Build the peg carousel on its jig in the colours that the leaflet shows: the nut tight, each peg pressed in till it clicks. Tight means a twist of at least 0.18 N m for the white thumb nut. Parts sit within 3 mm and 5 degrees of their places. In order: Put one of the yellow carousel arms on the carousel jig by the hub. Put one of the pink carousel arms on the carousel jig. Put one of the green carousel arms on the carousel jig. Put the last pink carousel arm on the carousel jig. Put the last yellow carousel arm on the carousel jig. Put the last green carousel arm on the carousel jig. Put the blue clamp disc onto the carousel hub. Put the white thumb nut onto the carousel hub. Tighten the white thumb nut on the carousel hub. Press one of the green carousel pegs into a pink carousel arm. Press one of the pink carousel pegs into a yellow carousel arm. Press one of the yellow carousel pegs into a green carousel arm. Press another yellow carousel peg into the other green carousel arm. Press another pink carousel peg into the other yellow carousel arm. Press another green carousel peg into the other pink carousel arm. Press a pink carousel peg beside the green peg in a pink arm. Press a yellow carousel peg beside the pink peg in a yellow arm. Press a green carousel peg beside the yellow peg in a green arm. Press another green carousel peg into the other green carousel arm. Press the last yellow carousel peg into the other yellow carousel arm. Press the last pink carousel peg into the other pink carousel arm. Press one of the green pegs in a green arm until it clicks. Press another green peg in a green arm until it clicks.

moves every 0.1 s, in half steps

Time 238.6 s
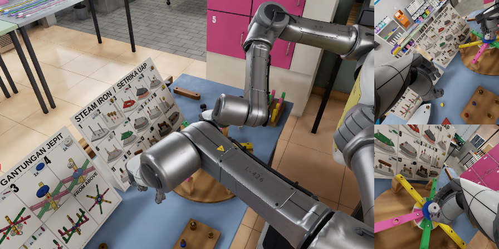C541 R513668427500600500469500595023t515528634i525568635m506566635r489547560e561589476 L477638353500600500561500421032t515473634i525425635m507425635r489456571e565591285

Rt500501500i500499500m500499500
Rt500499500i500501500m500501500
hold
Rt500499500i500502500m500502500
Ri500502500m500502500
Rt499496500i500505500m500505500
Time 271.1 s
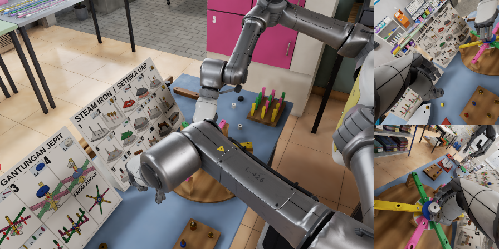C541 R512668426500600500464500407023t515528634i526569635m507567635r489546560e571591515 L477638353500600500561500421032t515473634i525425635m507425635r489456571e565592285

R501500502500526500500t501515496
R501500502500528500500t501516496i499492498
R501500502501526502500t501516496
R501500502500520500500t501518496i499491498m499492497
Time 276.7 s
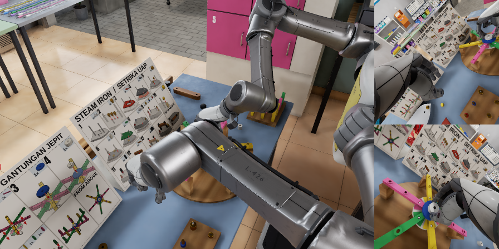C541 R512668427500600500410500544022t515528634i526567635m507565634r489546560e564588495 L477638353500600500561500421032t515473634i525425635m507425635r489456571e565591285

Rt500523493
Rt500523493
Rt500523493
Rt500523493
R500500500501502502500t500523493
R500500500501506502500t500523493
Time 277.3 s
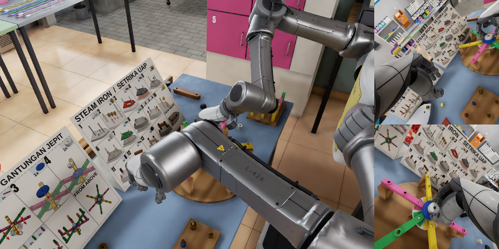C541 R512668427500600500412500547022t515528634i526567635m507565634r489546560e564588495 L477638353500600500561500421032t515473634i525425635m507425635r489456571e565591285

R500500500500512500500t500523493
R500500500500516500500t500523493
R500500500500520500500t500523493m499494498
R498498501500522500500t500523493
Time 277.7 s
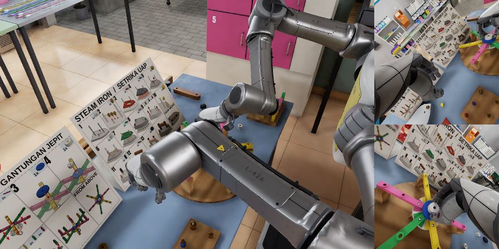C541 R512668427500600500417500556021t515528634i526567635m507565634r489546560e564589492 L477638353500600500561500421032t515473634i525425635m507425635r489456571e565591285

R498498501500522500500t500523493
R498500501500522500500t500523493e496500474
R498500501500522500500t500523493
R499498498501522502500t500523493
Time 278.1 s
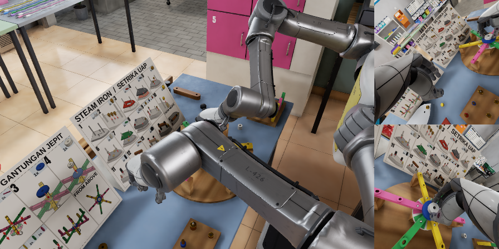C541 R513668427501600500427500568021t515528634i526567635m506564634r489546560e563589488 L477638353500600500561500421032t515473634i525425635m507425635r489456571e565591285

R499500498501520502500t500523493
R497500499500516500500t500523493
R499498498500512500500t500523493
Rt500523493
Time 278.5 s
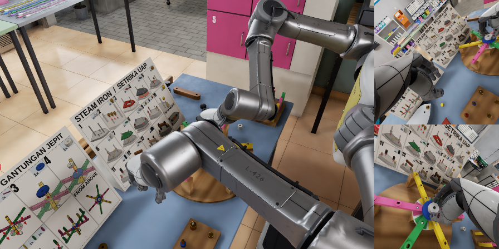C541 R513668427500600500435500576021t515528634i526567635m506564634r489546560e562589485 L477638353500600500561500421032t515473634i525425635m507425635r489456571e565591285

R497500499t500523493
Rt500523493
Rt500523493
R497500499500504500500t499523493
R499500498500508500500t499523493
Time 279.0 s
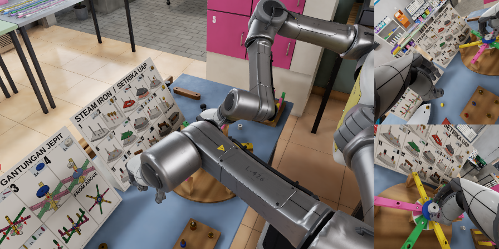C541 R513668427500600501435500576021t515528634i526567635m506564634r489546560e562589485 L477638353500600500561500421032t515473634i525425635m507425635r489456571e565591285

R499500498500512500500t499523493
R499500498498518501500t499523493
R500498500498522501500t499523493
R499498498500522500500t499523493
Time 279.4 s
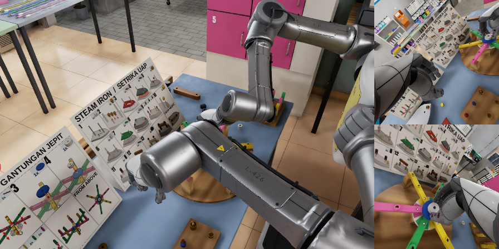C541 R513668427500600500444500583021t515528634i526567635m506565634r489546560e562590483 L477638353500600500561500421032t515473634i525425635m507425635r489456571e565591285

R499500498500522500500t499523493
R497500499501522502500t499523493
R498500501501522502500t499523493
R498500501500518500500t499523493
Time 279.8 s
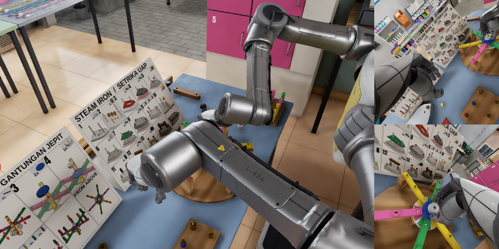C541 R513668427500600501457499590022t515528634i526567635m506565634r489546560e561591479 L477638353500600500561500421032t515473634i525425635m507425635r489456571e565591285

R498500501500514500500t499523493
Rt499523493
Rt499523493
Rt499523493
Rt499523493
Rt499515496i499495498m500496498
Rt500504500i500499500m500499500
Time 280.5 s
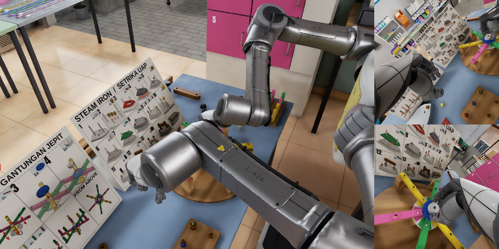C541 R513668427500600501461499592022t515528634i526567635m506565634r489546560e561592478 L477638353500600500561500421032t515473634i525425635m507425635r489456571e565591285

Rt500499500i500501500m500501500
hold
Rt500500499i500501500m500501500
Ri500502500m500501500
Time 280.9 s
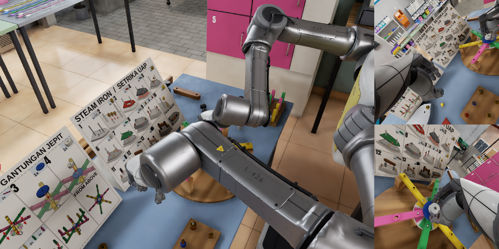C541 R512669427500600501462499593027t514524634i526568635m506567635r489546560e561592478 L477638353500600500561500421032t515473634i525425635m507425635r489456571e565591285

Rt500498499i500504500m500504500
Rt499495500i500509500m500512500r500499504
Rt499492500i500511500m500515500r500497507
Rt499495500i500509500m500511500r500497507
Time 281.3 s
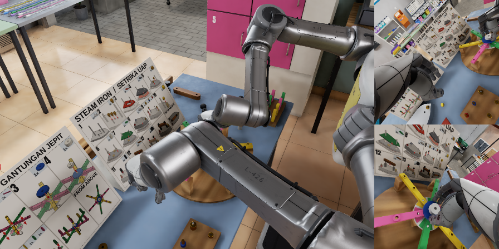C541 R512669427500600501463499593044t513519634i526578635m506580635r489544565e561592478 L477638353500600500561500421032t515473634i525425635m507425635r489456571e565591285

Rt500499500r500499506
Rt500502500r500500504
Rr500500503
Rr500500502
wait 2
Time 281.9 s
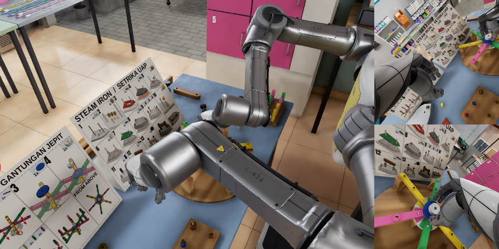C541 R512669427500600501463499593046t514520634i526581635m506582635r489543571e561592478 L477638353500600500561500421032t515473634i525425635m507425635r489456571e565591285

R502494499t499497500i500504500m500503500
R502488499t499494500i500507500m500506500e502492493
R504480501t499491500i500510500m500509500e504480492
R509474501e508470491
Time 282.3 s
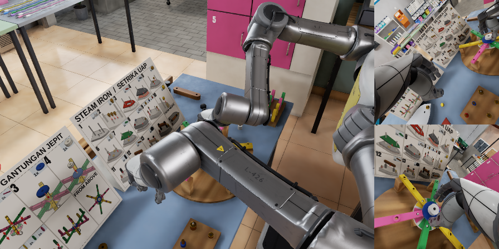C541 R512667427500600501463499593057t513514634i526588635m506588635r489543571e562589478 L477638353500600500561500421032t515473634i525425635m507425635r489456571e565591285

R521474502e511460494
R536476501500496500500e511464503
R549484501500490500500e509474514
R558496503499484498500e507482521
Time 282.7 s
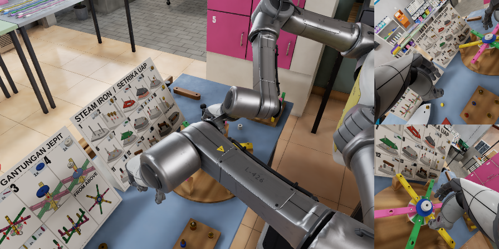C541 R518662427500600501460499592065t512510634i526592635m506591635r489543571e564581479 L477638353500600500561500421032t515473634i525425635m507425635r489456571e565591285

R561498502499478498500e508484525
R559498502500474500500
R559500502500472500500
R561500502499470498500
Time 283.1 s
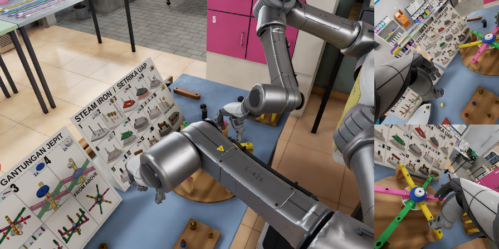C541 R532662427499600500442499582065t512510634i526592635m506592635r489543571e566577485 L477638353500600500561500421032t515473634i525425635m507425635r489456571e565591285

R559498500499472498500
R559500500499476498500
R557508501499480498500
R551518501501486497500
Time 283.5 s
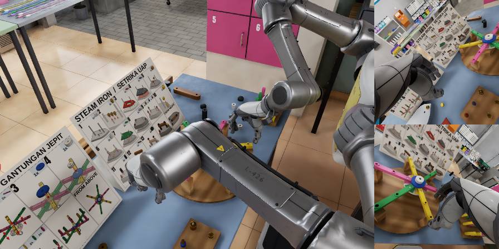C541 R543662427500600500429500571065t512510634i526592635m506592635r489543571e568576490 L477638353500600500561500421032t515473634i525425635m507425635r489456571e565591285

R534530502502492499500
R519538500
R509536501
R503528503
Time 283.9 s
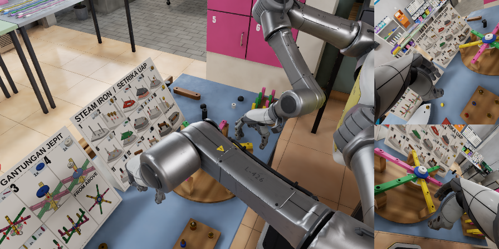C541 R549671427500600501425499567065t512510634i526592635m506592635r489543571e566580488 L477638353500600500561500421032t515473634i525425635m507425635r489456571e565591285

R503518503
R503508501
R503502501
R503500501
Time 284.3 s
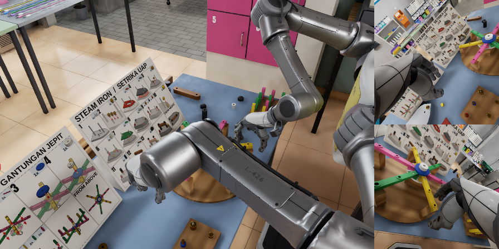C541 R549673427500600501425499567065t512510634i526592635m506592635r489543571e565582488 L477638353500600500561500421032t515473634i525425635m507425635r489456571e565591285

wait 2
R502498499
R501498497
R501498497
R501498496
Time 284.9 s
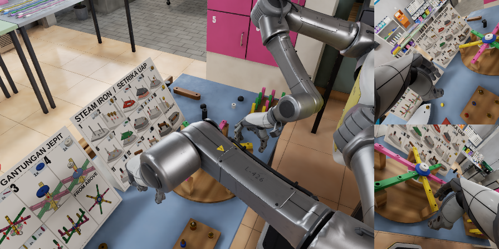C541 R549673427500600501425499567065t512510634i526592635m506592635r489543571e565582488 L477638353500600500561500421032t515473634i525425635m507425635r489456571e565591285

R503498495
R505498496
R505498496
R503498495
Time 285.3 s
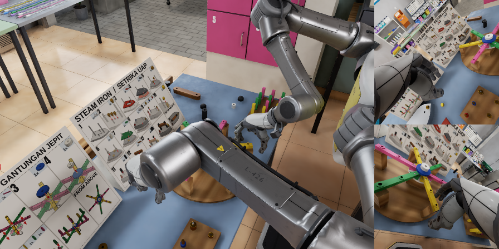C541 R549673426500600501425499567065t512510634i526592635m506592635r489543571e564583486 L477638353500600500561500421032t515473634i525425635m507425635r489456571e565591285

R503498495
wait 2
Ri500499501m500500501
hold
R502500499
Ri500498500
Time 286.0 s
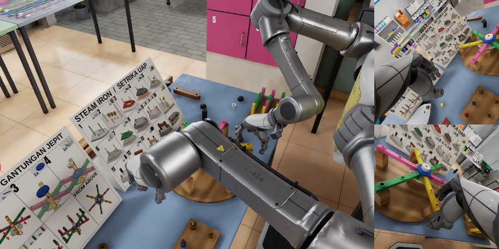C541 R549673425500600501426499567066t512510634i525593636m506592636r489543571e564583486 L477638353500600500561500421032t515473634i525425635m507425635r489456571e565591285

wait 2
R504498499
R503498497i500498500
R503498497
R503498497
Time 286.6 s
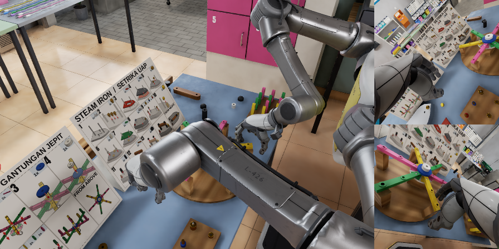C541 R549673425500600501426499567066t512510634i525593636m506592636r489543571e564583485 L477638353500600500561500421032t515473634i525425635m507425635r489456571e565591285

R503498497i501497500
Ri501496500
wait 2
R502498499i501495499
R503498501i501494499
R501498504
R502498506i501495500
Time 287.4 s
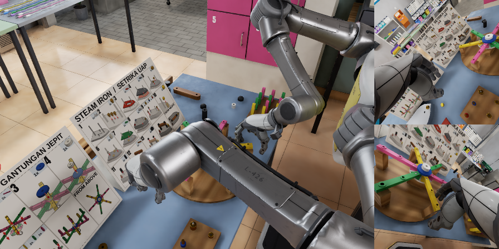C541 R549674425500600501426499567065t512510634i525592635m506592636r489543571e564583486 L477638353500600500561500421032t515473634i525425635m507425635r489456571e565591285

R502496508
R504496507
R504498505
Ri500499501
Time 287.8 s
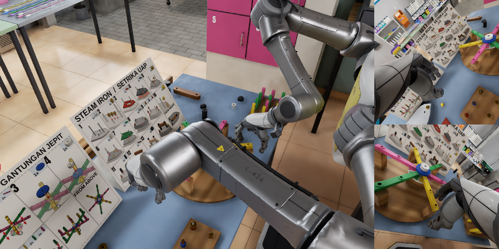C541 R549673426500600501425499567064t512510634i526589635m506592636r489543571e565582487 L477638353500600500561500421032t515473634i525425635m507425635r489456571e565591285

hold
Ri500501501
Ri499502500
Ri499503499
Rt500502500i499499499m500498499
R503496503t501506500i500496500m500495500
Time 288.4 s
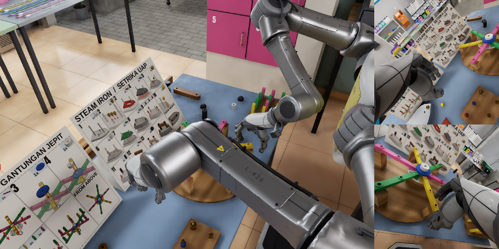C541 R549673426500600501425499567063t512511634i525590635m506591635r489543571e565583487 L477638353500600500561500421032t515473634i525425635m507425635r489456571e565591285

R503492503i500495500
R503484501t501505500i500495500m500495500
R502476499t500504500i500498500m500498500
R502468499t501517498i500492499m500492498r500500498e509476503
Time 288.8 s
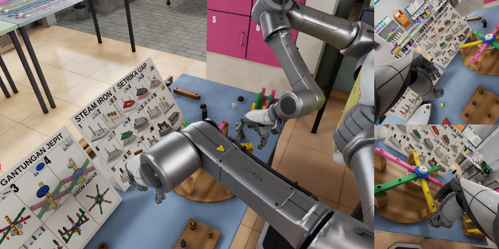C541 R549670427500600501425499567052t513517634i525585635m506585635r489543571e565580488 L477638353500600500561500421032t515473634i525425635m507425635r489456571e565591285

R500464500t500501500i500499500m500498500r500500501e511472503
R487462500500502500500t500508499i500495500m500494499r500500499
R471464503500504500500t499492501i500503501m500502501r500500501
R459478503500512500500
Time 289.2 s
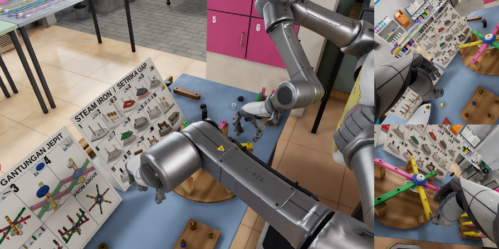C541 R544662427500600501427500569043t514522634i525582635m506581635r489543571e568575489 L477638353500600500561500421032t515473634i525425635m507425635r489456571e565591285

R453492502500522500500
R452498501500528500500
R451498499500530500500
R453498498501530502500
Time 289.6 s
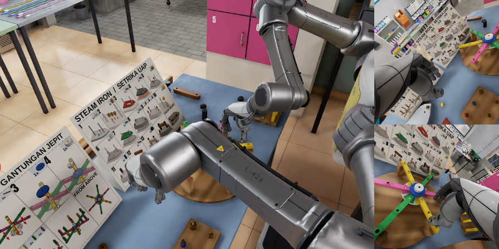C541 R533662426501600501444500583049t513518634i525583636m506583635r489543571e566577485 L477638353500600500561500421032t515473634i525425635m507425635r489456571e565591285

R453498498501532502500
R452496501499532503500
R450496501501528502500
R448498502501520502500
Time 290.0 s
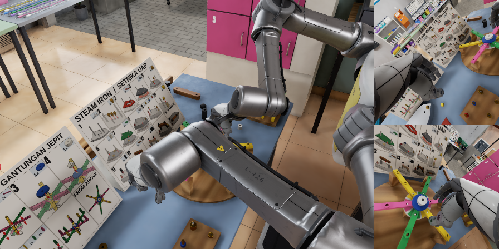C541 R523661426501600500462500592049t513518634i525583636m506583635r489543571e564580479 L477638353500600500561500421032t515473634i525425635m507425635r489456571e565591285

R451502503501514502500
R461512502
R473520500
R488522502
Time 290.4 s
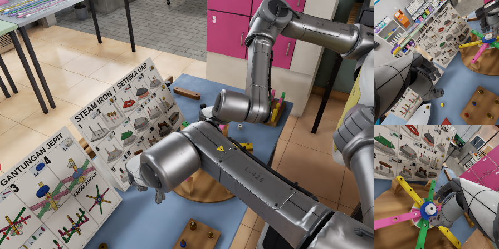C541 R513665426501600501468500595049t513518634i525583636m506583635r489543571e563585475 L477638353500600500561500421032t515473634i525425635m507425635r489456571e565591285

R499522503
R504516501
R504508499
R502502499
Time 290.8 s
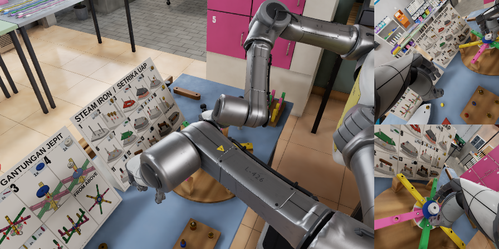C541 R513668426501600501468500595049t513518634i525583636m506583635r489543571e562587475 L477638353500600500561500421032t515473634i525425635m507425635r489456571e565591285

R503500501
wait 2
Rt500503500i500498500m500498500
Rt501506500i500494500m500495500
hold
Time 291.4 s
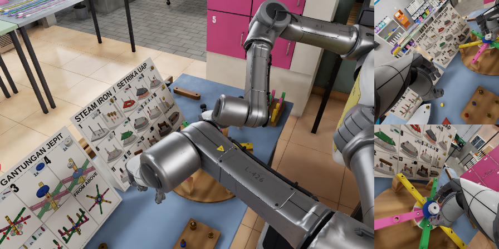C541 R513668426500600501468500595045t514520634i525581636m506581635r489543571e562588475 L477638353500600500561500421032t515473634i525425635m507425635r489456571e565591285

Rt501505500i500494500m500495500
Rt501504500i500494500m500495500
Ri500494500m500495500
Rt501503500i500494500m500495500
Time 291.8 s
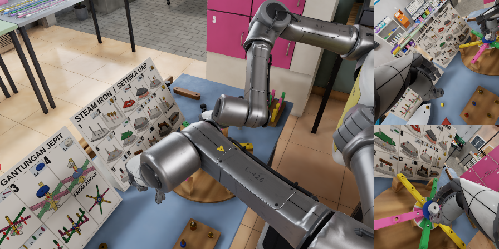C541 R513668426500600501468500595032t514525634i525573636m506575635r489543571e562588475 L477638353500600500561500421032t515473634i525425635m507425635r489456571e565591285

Rt500499500i500494500m500495500
Ri500494500m500495500
Ri500494500m500495500
Ri500499499m500495500
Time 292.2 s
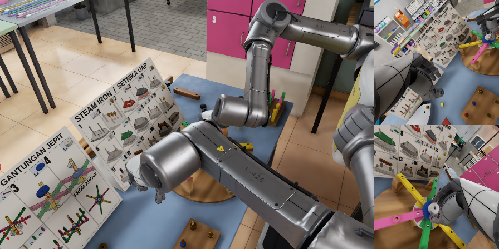C541 R513668427500600501468499595028t514524634i526568636m506568635r489543571e562587475 L477638353500600500561500421032t515473634i525425635m507425635r489456571e565591285

R502498499500492500500m500495500
R504498499500482500500t500502500i500497499m501500500
R504498499498472501500t501510498i499492498m500496498r500500499e502490514
R502498499498464501500t502519496i498487497m500492496r500500497
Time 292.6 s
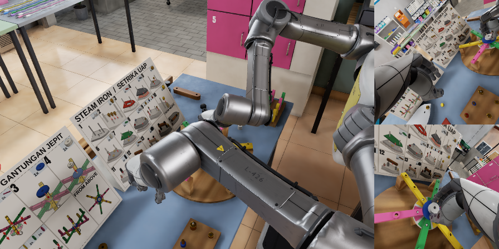C541 R513668427500600501456500590025t515526634i526568636m507567635r489543571e562586477 L477638353500600500561500421032t515473634i525425635m507425635r489456571e565591285

R502498499500462500500t502526492i497484495m499488494
R502498499500460500500t502521494i498486496m500491496r500500497
R499498498498460501500t501522494i498484495m500491496r500500497
R499498498498460501500t501522493i498483494m500491496r500500497
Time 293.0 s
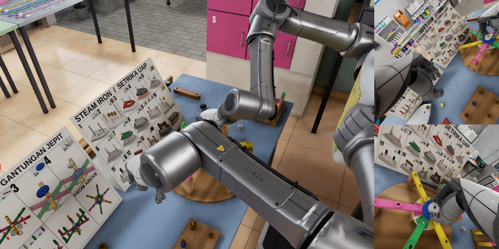C541 R513668427500600501432500573021t515529634i526567636m506565634r489543567e563584484 L477638353500600500561500421032t515473634i525425635m507425635r489456571e565591285

R501498497500460500500t501523493r500500497
R501498497500460500500t501523493r500501497
R501498497498460501500t501523493r500501497e508496533
R501498497498458501500t501523493r500501497
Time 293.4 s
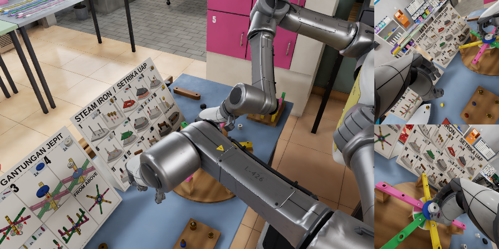C541 R512668427500600501413500550021t515528634i526567636m506565634r489544563e565584491 L477638353500600500561500421032t515473634i525425635m507425635r489456571e565591285

R503498497498458501500t501523493
R504498499497460499500t501523493r500501498
R504498499499460498500t501523493
R503498497500460500500t501523493r500502499
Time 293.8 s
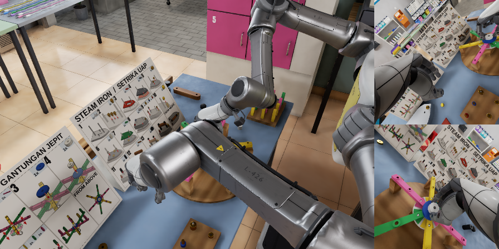C541 R512668427500600501402500521021t515528634i526567636m506565635r489545561e567584499 L476638353500600500561500421032t515473634i525425635m507425635r489456571e565591285

R503498497498460501500t501523493e508504533
R501498497498460501500t501523492e510502531
R503498497498460501500t501523492
R504498499497460499500t501523493
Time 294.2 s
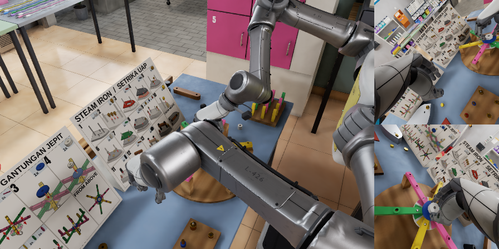C541 R512668426500600501400500491021t515528634i526567636m506565634r489547560e569585506 L477638353500600500561500421032t515473634i525425635m507425635r489456571e565591285

R504498499497460499500t500523493
R503498497500460500500t500523493
R503498497500460500500t500523493m500492497
R504498499497462499500t500524493e508492512
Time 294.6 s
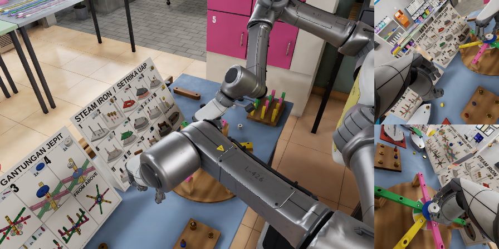C541 R512668426500600501408500461021t515528634i526566636m506565634r489547560e571585512 L477638353500600500561500421032t515473634i525425635m507425635r489456571e565591285

R504498499497462499500t500524493
R504498499500460500500t500524493
R504498499500460500500t500524493
R504500501499462498500t500524493
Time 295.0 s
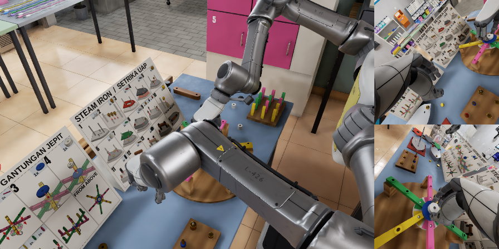C541 R512668426500600501424500435021t515528634i526566636m507564635r489547560e573581512 L477638353500600500561500421032t515473634i525425635m507425635r489456571e565591285

R506500500499462498500t500524493
R506498500500462500500t500524493
R504498501500462500500t500524493
R504498501500462500500t500523493
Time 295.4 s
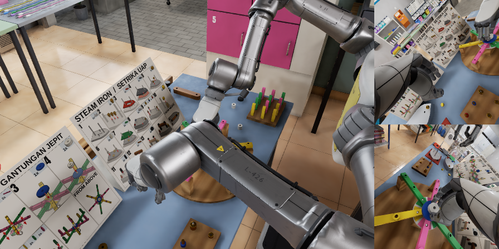C541 R512668426500600500446500416021t515528634i526566636m507564635r489547560e574573505 L477638353500600500561500421032t515473634i525425635m507425635r489456571e565591285

R506498498500460500500t500524493
R505498503500460500500t500524493m500493497
R505498503500460500500t500522494i497486495m500494498
R504498499502460499500t499516496i498488496m500497499
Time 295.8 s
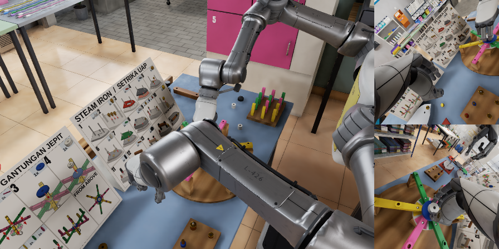C541 R512668426499600500474500404021t515528634i526566636m507565635r489547560e571590514 L476638354500600500561500421032t515473634i525425635m507425635r489456571e565591285

R504498499502460499500t499516496m500496498e482562495
R504498501500460500500t499518495i498487496e483552486
R503500501499460498500t499521494i497486495m500494497e483546478
R503500501499460498500t499517495i497488496m500496498
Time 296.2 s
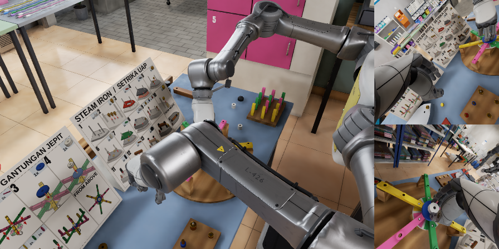C541 R512668426500600500504500400021t515528634i527566636m507565635r489547560e568601512 L477638353500600500561500421032t515473634i525425635m507425635r489456571e565591285

R503498501500462500500t499519494i497487495m499495498
R503498501502464499500t499517496i498488496m499496499
R503498501502470499500t499516496
R503498501500478500500t499517495i497487495m500495498
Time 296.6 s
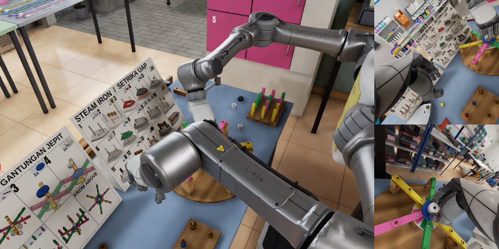C541 R512668426500600500531500405022t515528634i527566636m506565635r489547560e565607507 L477638353500600500561500421032t515473634i525425635m507425635r489456571e565591285

R503498501501488502500t499516496i497487496m500496498
Rt499516496
Rt499516496
Rt498516496
Rt499512497i498490497m500497499
